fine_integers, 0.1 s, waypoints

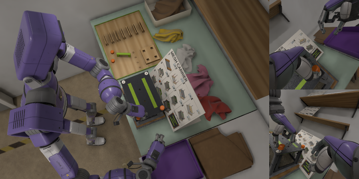R 516 -260 235, 14 53 -84, 60 63 50, 34, tips 15 23 124, 24 71 125, 6 71 125, -10 40 66. L 436 -122 202, 0 0 -100, -100 6 0, 18, tips 16 -30 124, 24 -64 126, 7 -63 125, -10 -43 56. Base. Camera 454 -413 1414, -2 35 -94, 100 -8 -5
51640,-26033,23506,-10032,-27906,-8818,3360,1522,2259,12405,2361,7103,12525,606,7135,12529,-1009,4033,6593,43621,-12225,20207,-21581,22810,27,1804,1649,-3034,12432,2363,-6394,12574,654,-6282,12484,-1001,-4276,5607,0,0,0

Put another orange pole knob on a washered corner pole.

51649,-26020,23540,-10033,-27906,-8818,3365,1528,2171,12423,2366,7069,12529,634,7088,12534,-1005,4050,6580,43091,-11966,20261,-21593,22761,-36,352,1753,-4449,12021,2279,-5653,12339,609,-5719,12259,-997,-4232,5624,-14,-11,0
